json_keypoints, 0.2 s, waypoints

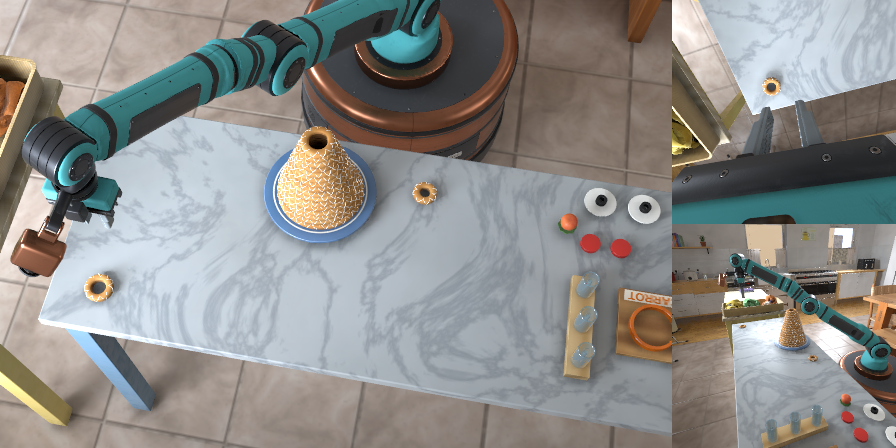R 992 -295 257, 0 0 -100, -10 99 0, 29. Camera 1485 315 1620, -41 -15 -90, -33 95 -1
{"arm": {"points": [991.5, -295.4, 377.3, 994.3, -319.6, 257.3, 989.2, -270.8, 257.4]}}

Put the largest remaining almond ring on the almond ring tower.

{"arm": {"points": [992.1, -295.6, 376.8, 994.6, -318.6, 256.8, 989.8, -272.8, 256.8]}}
